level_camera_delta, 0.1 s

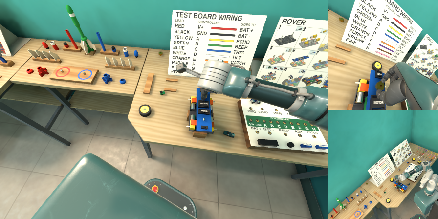R 166 467 360, 0 100 -1, 49 1 87, 10, tips 15 30 124, 15 64 125, 7 45 63, -10 43 56, -22 42 51. Base. Head 28 58. Camera 1347, 0 85 53, 100 0 0

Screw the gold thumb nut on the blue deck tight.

R496498501500553499490t504519494i503481493m500500500r500500500l500500500 B500500500
